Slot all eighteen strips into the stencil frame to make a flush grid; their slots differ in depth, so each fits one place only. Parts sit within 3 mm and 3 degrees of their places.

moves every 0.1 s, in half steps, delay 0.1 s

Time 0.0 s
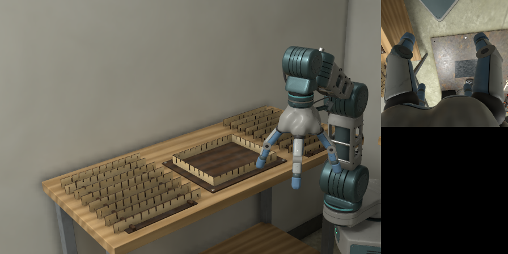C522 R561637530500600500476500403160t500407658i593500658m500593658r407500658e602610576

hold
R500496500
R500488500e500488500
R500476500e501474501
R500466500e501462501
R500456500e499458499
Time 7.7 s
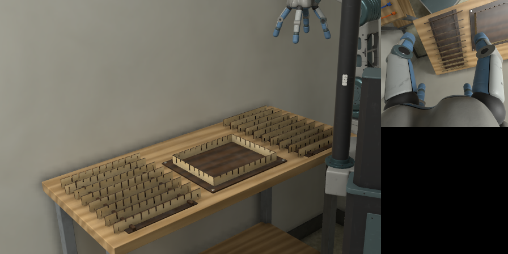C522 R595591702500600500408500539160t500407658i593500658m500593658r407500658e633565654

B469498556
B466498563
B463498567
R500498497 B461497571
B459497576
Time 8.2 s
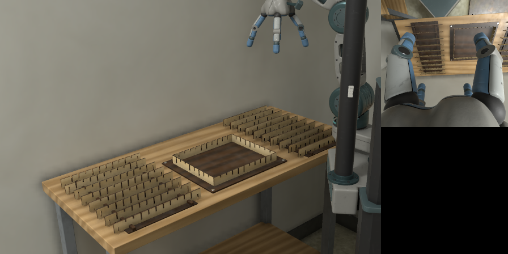C522 R568591669500600500401500517160t500407658i593500658m500593658r407500658e616565631

B457497576
B456497577
B456497579
R500500500 B457497579
B457497578
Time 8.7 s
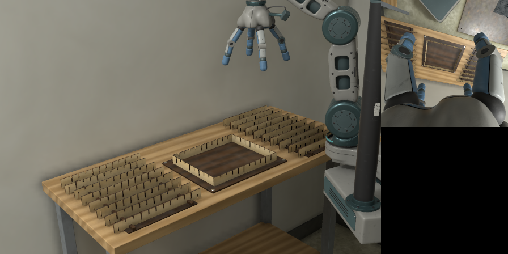C522 R544591617500600500401500486160t500407658i593500658m500593658r407500658e601565596

B458497575
B461497572
B463497567
B466497561
B469498555
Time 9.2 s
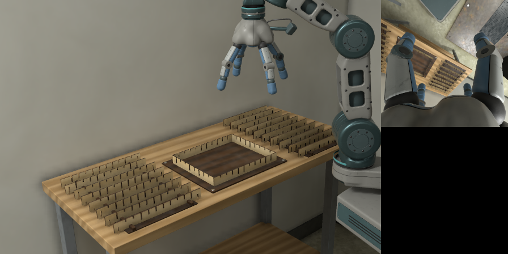C522 R537591563500600500409500458160t500407658i593500658m500593658r407500658e598565559

B472498548
R501500504 B476498541
B481499534
B486499525
B490499518
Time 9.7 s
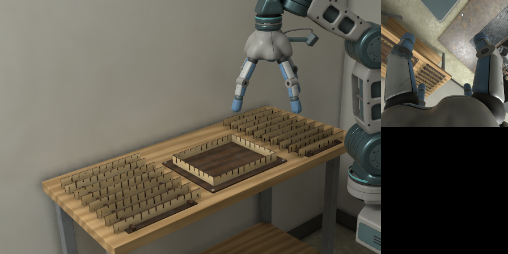C522 R542591529500600500418500443160t500407658i593500658m500593658r407500658e602565537

R499500504 B495499510
R500500503
hold
hold
hold
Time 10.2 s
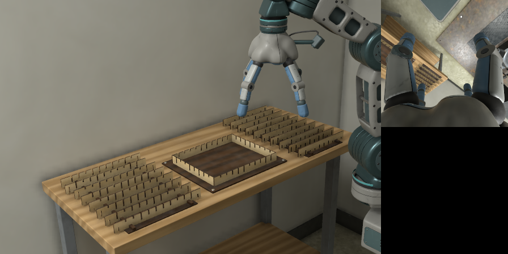C522 R543591524500600500420500440160t500407658i593500658m500593658r407500658e603565533

hold
hold
B504500504
B515500515
B530501532
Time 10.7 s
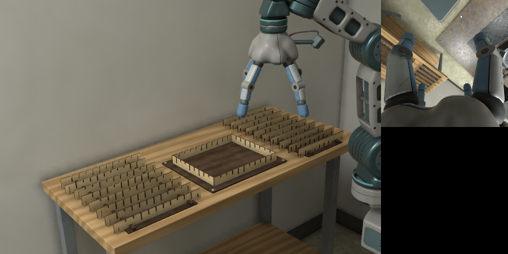C522 R543591523500600500420500440160t500407658i593500658m500593658r407500658e603565533

R496502504e504500465 B543502549
B550503558
R501500493 B553504560
B551504557
B543503546
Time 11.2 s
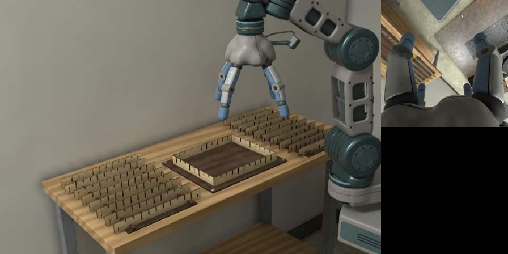C522 R528591521500600500431500428160t500407658i593500658m500593658r407500658e587565537

B531502532
B516501516
R503498503e486500534 B509501501
B517501492
B531501487
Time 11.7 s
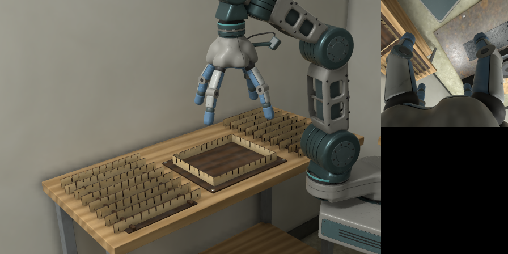C522 R520591518500600501439500421160t500407658i593500658m500593658r407500658e575565543

B544500483
B551500481
B554500482
B553500482
B548500483
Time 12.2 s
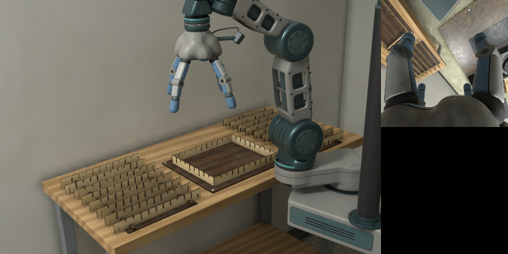C522 R499591541500600500435500424160t500407658i593500658m500593658r407500658e556565563

B537500487
B524501491
hold
hold
hold
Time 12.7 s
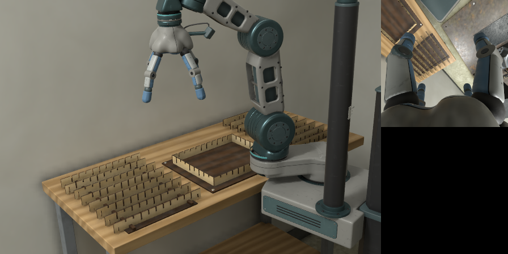C522 R485591558500600500431500427160t500407658i593500658m500593658r407500658e543565577

R500500500
hold
hold
hold
hold
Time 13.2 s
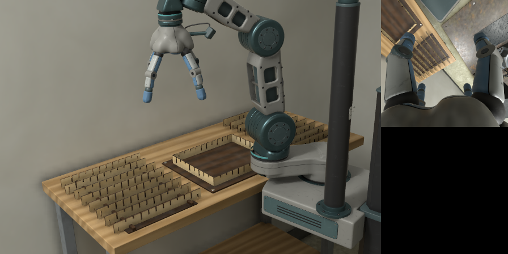C522 R486591557500600500432500427160t500407658i593500658m500593658r407500658e543565577

B500500500
Ri503500499r497500499
Ri511500495r489500495
Ri518500490r482500490
Ri521500487r479500487
hold
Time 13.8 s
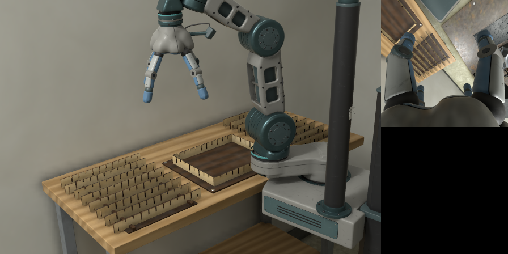C522 R486591557500600500432500427160t500407658i603500653m500593658r397500653e543565577

Ri512500491r488500491
Ri509500493r491500493
Ri507500494r493500494
Rt500501500m500499500
R500504500500498500500t500512500m500488500
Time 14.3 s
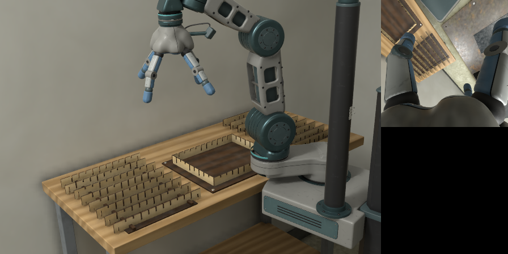C522 R486591557500600500432500427160t500407658i623500639m500593658r377500639e543565577

R499512501500494500500
R494524506500484500500t500511499m500489499
R489538509500472500500t500511499m500490499
R486552511500460500500t500512500m500489500
R482564513500452500500t500513500m500488500
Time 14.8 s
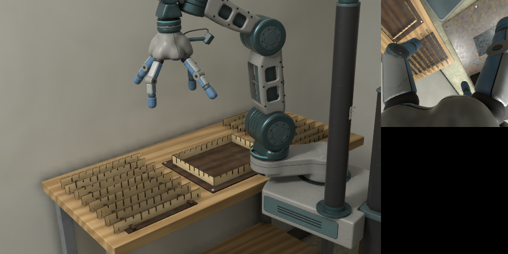C522 R484596558500600500441500419137t500423657i624500638m500579657r376500638e545565579

R480574514500448500500t500513500m500488500
R480582514499446501500t500512500m500488500
R482588516499446501500t500512500m500488500
R482594516499446501500t500512500m500488500
R480598514499446501500t500512500m500488500
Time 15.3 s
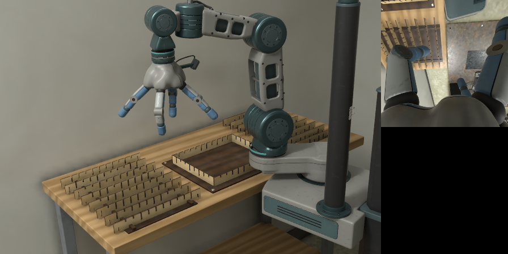C522 R479617562500600500485500401099t500443657i624500638m500561658r376500638e546564585

R482600513499446501500t500512500m500488500
R482600513500448500500t500512500m500488500
R480598514500448500500t500512500m500488500
R480596514500450503500t500512500m500488500
R483592511500456503500t500512500m500487500
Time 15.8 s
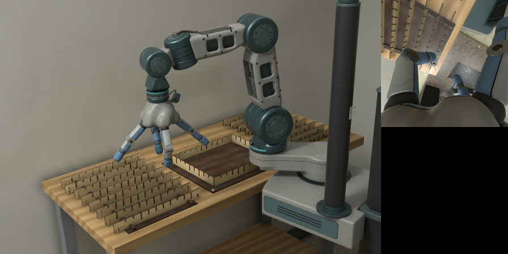C522 R474644565501600500535499406062t500462657i624500638m500543658r376500638e540565588

R489584509499466501500t500512500m500487500
R492576506499478501500t500505500m500487500
R493566504500488503500m500498500
R499554501t500510496i497500503m500487494r503500503
R500540500t500501499i500500501m500497499r500500501
